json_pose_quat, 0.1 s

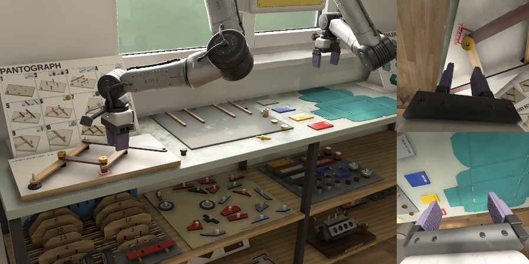R 165 -446 189, 0 0 -100, 0 -100 0, 94. L -39 556 97, 0 0 -100, 99 15 0, 37. Base. Camera -1130 929 600, 80 -47 -38, -50 -87 2
{"right": {"position": [0.165, -0.446, 0.189], "rotation": [0.000, -1.000, -0.001, 0.001], "gripper": 0.094}, "left": {"position": [-0.039, 0.556, 0.097], "rotation": [0.001, -0.653, -0.757, 0.001], "gripper": 0.037}, "base": [0.000, 0.000, 0.000]}

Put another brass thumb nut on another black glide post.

{"right": {"position": [0.165, -0.447, 0.189]}, "left": {"position": [-0.030, 0.494, 0.099], "rotation": [0.000, -0.652, -0.758, 0.002]}}
